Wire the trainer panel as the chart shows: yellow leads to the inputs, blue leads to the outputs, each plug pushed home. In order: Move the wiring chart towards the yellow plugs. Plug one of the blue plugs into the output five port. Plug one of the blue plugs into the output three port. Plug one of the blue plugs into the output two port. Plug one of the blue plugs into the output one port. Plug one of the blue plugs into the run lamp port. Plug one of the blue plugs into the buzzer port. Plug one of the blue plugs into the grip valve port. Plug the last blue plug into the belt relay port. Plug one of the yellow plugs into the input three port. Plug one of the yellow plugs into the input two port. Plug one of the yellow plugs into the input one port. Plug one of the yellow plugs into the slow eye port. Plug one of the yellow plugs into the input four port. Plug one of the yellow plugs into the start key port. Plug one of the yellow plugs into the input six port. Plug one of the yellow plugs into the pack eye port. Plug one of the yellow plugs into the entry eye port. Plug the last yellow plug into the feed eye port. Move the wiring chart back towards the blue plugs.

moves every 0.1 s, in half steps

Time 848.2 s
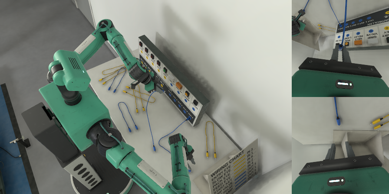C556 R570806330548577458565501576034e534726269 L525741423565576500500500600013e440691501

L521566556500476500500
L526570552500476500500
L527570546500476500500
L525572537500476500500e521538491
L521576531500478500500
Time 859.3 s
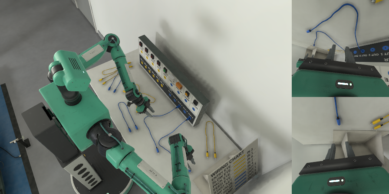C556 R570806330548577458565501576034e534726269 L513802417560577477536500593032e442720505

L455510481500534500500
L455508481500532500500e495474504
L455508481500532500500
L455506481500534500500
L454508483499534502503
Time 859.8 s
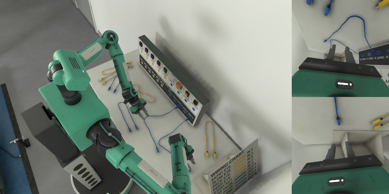C556 R570806330548577458565501576034e534725269 L500805412549576458565500576032e440715507

L454506483499532502500
L454508483500532500496
L454508483500534500500
L453508485500532500500
L458506485500528500500
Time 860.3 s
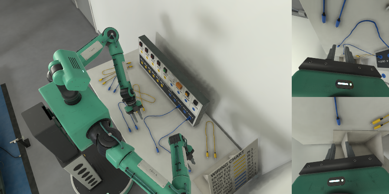C556 R570806330548577458565501576034e534725269 L489807407535576446584500554030e442707504

L463506488500526500500
L474504492500518500500
L482502494500510500500
L490500497500506500500
hold
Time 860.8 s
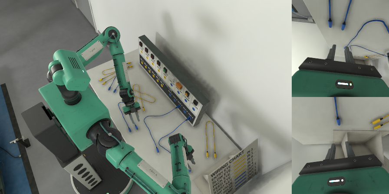C556 R570806330548577458565501576034e534725269 L484808406528576442590500543030e445703501

L497498501
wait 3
L498500499
L498502499
hold
hold
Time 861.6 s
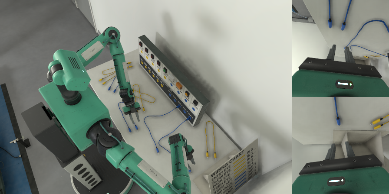C556 R570806330548577458565501576034e534725269 L484808406528576442590500544030e445703501

hold
L497506501
L497516501
L497532501
L497544501500500500503
L497554501500502500500
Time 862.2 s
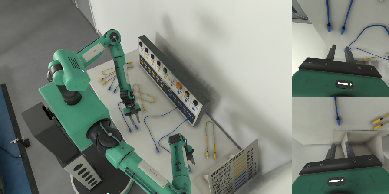C556 R570806330548577458565501576034e534725269 L484815406528577442590500544033e446710502

L497556501500502500496
L496554500
L496548500
L497536501
L497522501
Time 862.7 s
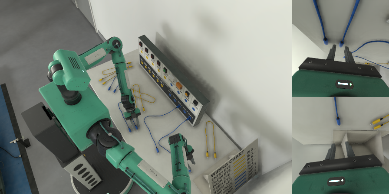C556 R570806330548577458565501576034e534725269 L484828406527577442590501543029e446723502

hold
hold
L497498501
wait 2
L497500501
L498502499
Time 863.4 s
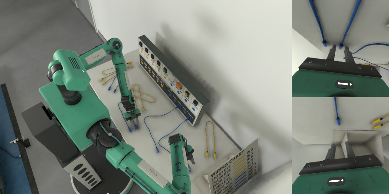C556 R570806330548577458565501576034e534725269 L484830406527577442590500543029e446724502

L498504499
hold
L497502501
L497502501
L497502501
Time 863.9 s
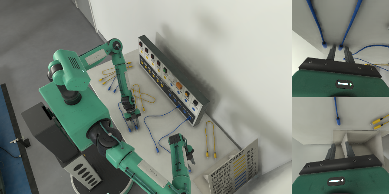C556 R570806330548577458565501576034e534725269 L484831406527577442590500543029e446725502

L497502501
L497502501
L497498501
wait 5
L496498500500500500494
hold
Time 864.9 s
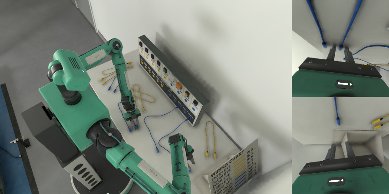C556 R570806330548577458565501576034e534725269 L484831406527577442590500543024e446726502

hold
hold
L498498499501500498477
hold
hold
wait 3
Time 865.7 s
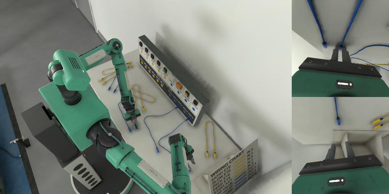C556 R570806330548577458565501576034e534725269 L484831406528577442590500543013e446726502

L497492501
L497482501
L497466501
L499452502
L503438502500494500500
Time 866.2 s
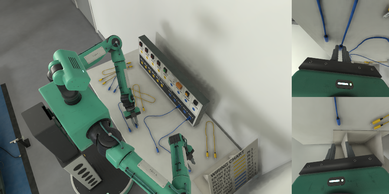C556 R570806330548577458565501576034e534725269 L484824406528577442590500543013e446720502

L509432501500490500500
L516434505500484500500
L522438506498478499500
L525442505498472499500
L527446506500468500500
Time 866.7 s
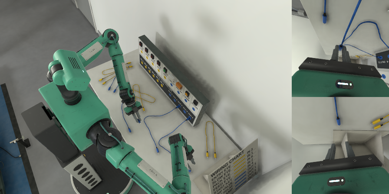C556 R570806330548577458565501576034e534725269 L490806407539577449580500560013e441711505

L530448508500468500500
L529448505498468499500e492498507
L529448505498468499500
L528448507501466498500
L528448507501466498500
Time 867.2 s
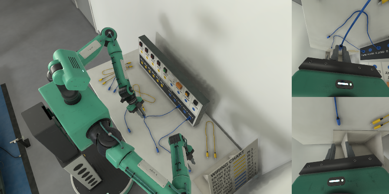C556 R570806330548577458565501576034e534725269 L498793409552577463558500581013e439710507

L528448507500468500500
L529454510500468500500
L529462514500468500500e511490488
L530478520501468498500
L532494525501468498500
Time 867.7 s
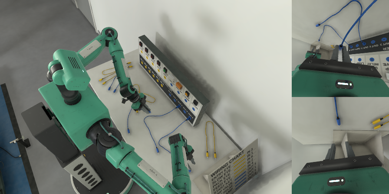C556 R570806330548577458565501576034e534725269 L507784413561577480532500595013e442708505

L531512530498468499500e512522491
L531524534498468499500
L534530538500466500500
L534532538503468499500
L532536537501468498500
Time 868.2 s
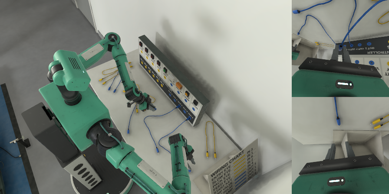C556 R570806330548577458565501576034e534726269 L517792422564577498503500600013e445716503

L531538539500468500500e517536487
L531536539500468500500
L531534539500468500500
L529536538501468498500
L529534538501468498500e516532479
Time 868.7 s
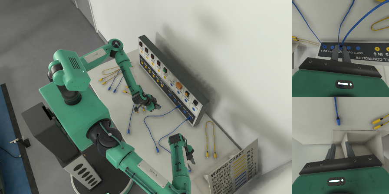C556 R570806330548577458565501576034e534726269 L525802432562576517473500596013e448726499

L529536538500468500500
L531536539500468500500
L535538539500472500500
L539536541501476498500e515528478
L543534541501482498500
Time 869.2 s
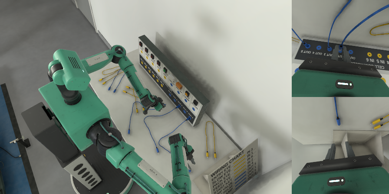C556 R570806330548577458565501576034e534725269 L535812443556576533450500586013e452734494

L547530539500488500500
L545522535e509516484
L538518526
L527510518
L515502511
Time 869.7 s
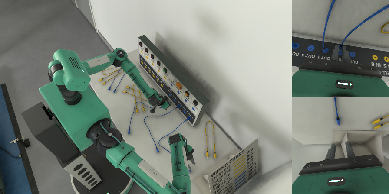C556 R570806330548577458565501576034e534725269 L546818450554577535446500584013e454738490

L506498506
L499498502
hold
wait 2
L500498504
L503498506
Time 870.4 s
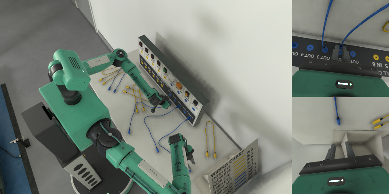C556 R570806330548577458565501576034e534725269 L547818451554577534447500585013e454739490

L506496510
L507496508
L507496508
L506498506e506496494
L506498506
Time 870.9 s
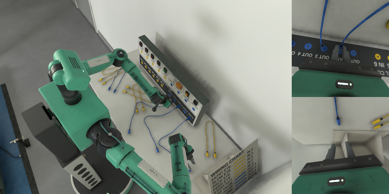C556 R570806330548577458565501576034e534725269 L549818453554577534447500585013e454738490

L508498507
L504498505
L502498504
L501496503
L501496503
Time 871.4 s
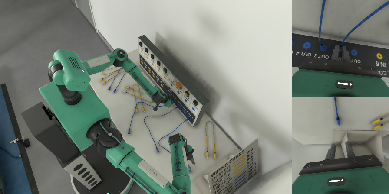C556 R570806330548577458565501576034e534725269 L551817454554577534447500585013e455738490

L501498503
L502498504
hold
L502498501
L502498504
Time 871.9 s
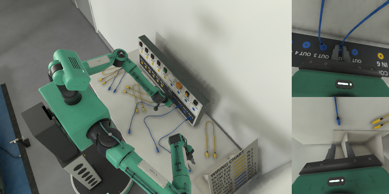C556 R570806330548577458565501576034e534725269 L552817455554577534447500585013e455738489

L502498504
L502498504
L502498504
L504498505
L506498506
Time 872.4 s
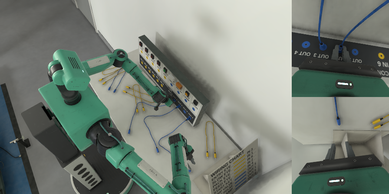C556 R570806330548577458565501576034e534725269 L552817455554577534447500585013e455738489

L506498506
L508498507
L508498507
L509498508
hold
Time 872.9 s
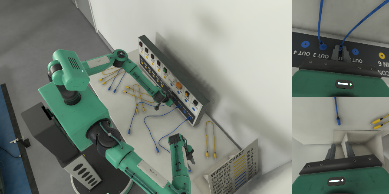C556 R570806330548577458565501576034e534725269 L553817456554577534446500584013e455738489

L509498508
L508498507
L509498508
hold
L511498509
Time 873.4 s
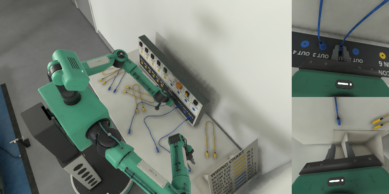C556 R570806330549577458565501576034e534725269 L554817456553577534446500584013e456739488

L513498510
L499500502501500498500
hold
hold
hold
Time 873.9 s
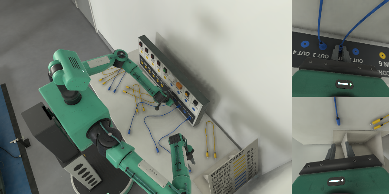C556 R570806330548577458565501576034e534725269 L554817456554577535446500584013e455739489

hold
hold
L497498501499500497500
L496498500
L494498499501500498500
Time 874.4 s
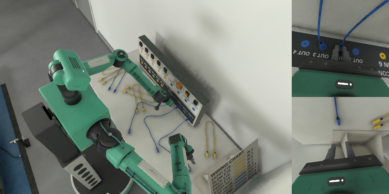C556 R570806330548577458565501576034e534725269 L554818456555577534446500584013e455739489

hold
hold
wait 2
L497498501
hold
hold
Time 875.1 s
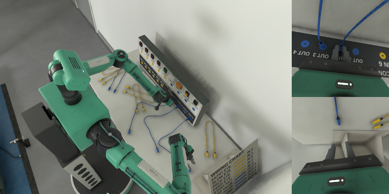C556 R570806330548577458565501576034e534725269 L554818456555576535446500584013e455739489

hold
L496498500500500500515
L496498500500500500514
hold
hold
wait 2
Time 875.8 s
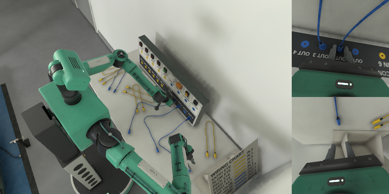C556 R570806330548577458565501576034e534725269 L553818456555576535446500584027e455739489

L495490497
L488480493
L477466487
L467452481
L457438475e492462518
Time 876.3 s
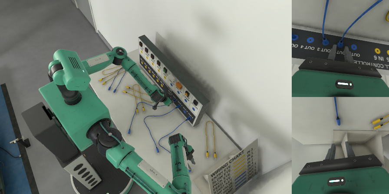C556 R570806330548577458565501576034e534725269 L548810452555576535447500585027e454736492

L448434470
L445438471500502500500
L447448476500506500500e484466523
L450462487500512500500
L452478500500520500500
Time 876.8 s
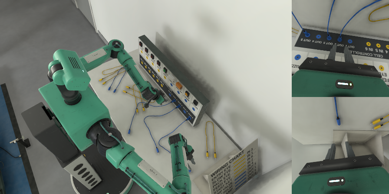C556 R570806330548577458565501576034e534725269 L535796446557576531452500588027e450726498

L456492509500526500500
L456500516500530500500
L457504519500534500500e450484543
L457504519500534500500
L458504517500532500500
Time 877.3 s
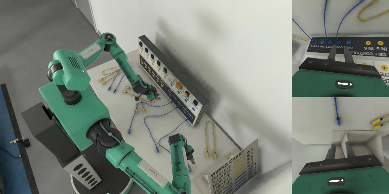C556 R570806330548577458565501576034e534725269 L524797451564576514479500598027e436722510

L456504516499532502500
L456504516500534500500
L456504516500534500504
L456504516500532500500e450472527
L456502516500532500497
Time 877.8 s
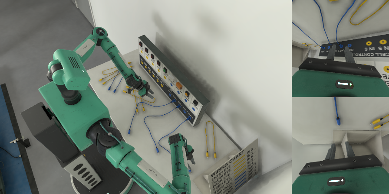C556 R570806330548577458565501576034e534725269 L513798455565576494509500600031e421718519

L456504516500532500500
L455506518500532500500
L453506517499534502500
L456504516499532502500
L472500512500520500500e475486507
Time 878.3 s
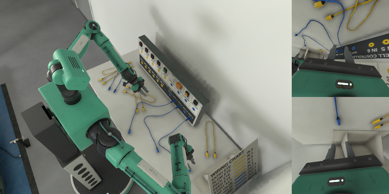C556 R570806330548577458565501576034e534725269 L502800459560576476538500593028e410708523

Le475530511
Le474552513
L497500501e472558512
Le472562509
Le471568506
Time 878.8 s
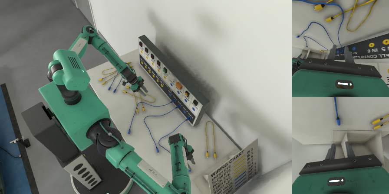C556 R570806330548577458565501576034e534725269 L502800459559576475539500592028e402720526

Le473568503
Le475566499
Le476568498
Le476568493
Le477570491
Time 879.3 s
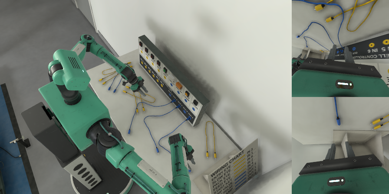C556 R570806330548577458565501576034e534725269 L502800459559577475539500592028e395738526

Le479570488
L496500500500502500504e478566485
L483500506500512500500
L464504514500524500497
L454504520501530498500
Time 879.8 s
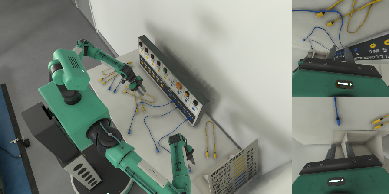C556 R570806330548577458565501576034e534725269 L498801461557577470547500588029e388748525

L452504519501532498500
L451504518500534500500
L452504516499534502500
L452504519500534500500
L452504519500532500500
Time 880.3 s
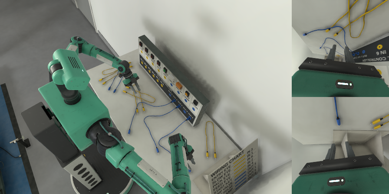C556 R570806330548577458565501576034e534725269 L485802466544577453573500568029e377743527

L452504519500532500500
L452504519500534500500
L452504519500534500500
L451504518500534500504
L450504519500534500500
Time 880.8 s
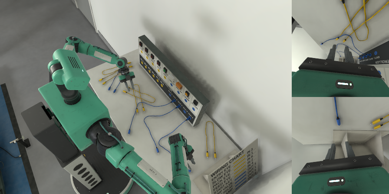C556 R570806330548577458565501576034e534725269 L472804471528577442590500543033e369742527

L451506520500534500500
L451506520500534500497
L451506520500532500500
L451504520500532500500
L451504520500532500500e496492502
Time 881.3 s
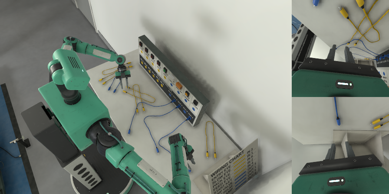C556 R570806330548577458565501576034e534725269 L460805477510576436599499514030e365742526

L450504522500534500500
L450504522499534502500
L450504522502532501500
L450504522502532501500
L450504522500534500500
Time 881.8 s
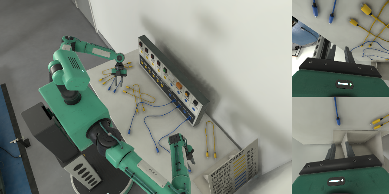C556 R570806330548577458565501576034e534726269 L447807483490577437599500484030e363741526

L452504523500534500504
L456504521502530501500
L462504517502526501500
L472502512500518500497
L482502508500510500500
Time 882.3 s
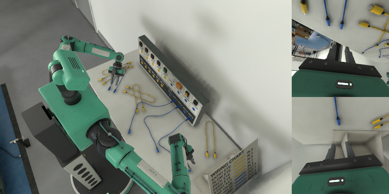C556 R570806330548577458565501576034e534726269 L438808488476577440593500462031e361740526

L491500504500506500500
Le506494501
hold
hold
hold
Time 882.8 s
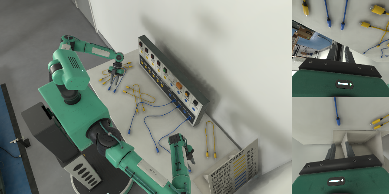C556 R570806330548577458565501576034e534725269 L437808488475577441592500461031e362739526

hold
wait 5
L498504499
L498512499
L498524499
L498534499500498500503
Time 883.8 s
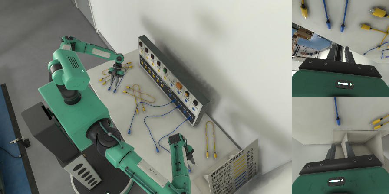C556 R570806330548577458565501576034e534725269 L437812488475577441592500461031e362741526

L498542499
L498548499500498500495
L497548501
L496548500
L498544499
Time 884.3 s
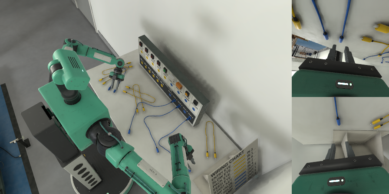C556 R570806330548577458565501576034e534725269 L437823488475576440592500462029e364746525

L498540499e514512499
L498526499
L498514499
L498506499
hold
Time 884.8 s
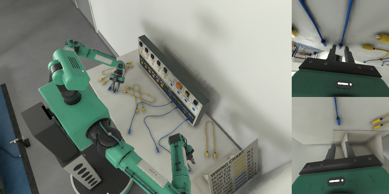C556 R570806330548577458565501576034e534725269 L437830488475576440592500462029e366748525

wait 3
L498502499
hold
L497504501
hold
L498502499
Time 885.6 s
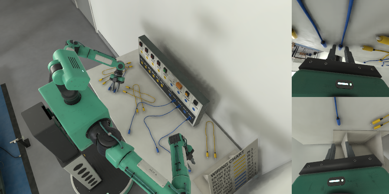C556 R570806330548577458565501576034e534725269 L437831488475577440592500462029e366749525

L498502499
L498502499
L498498499
hold
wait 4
L498500499500500500494
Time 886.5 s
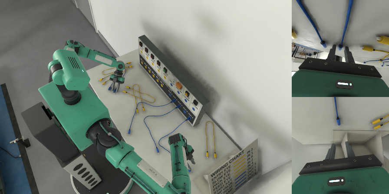C556 R570806330548577458565501576034e534725269 L437831488475577440592500462028e366749525

hold
L497498501500500500477
hold
hold
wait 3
L501492498
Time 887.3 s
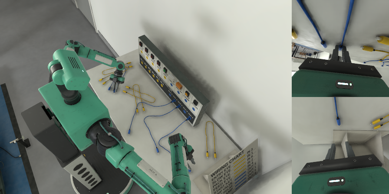C556 R570806330548577458565501576034e534725269 L437831488475576440592500462013e366749525

L501484498
L499468497
L499454497500498500500
L502442492500494500500
L506436485500490500500
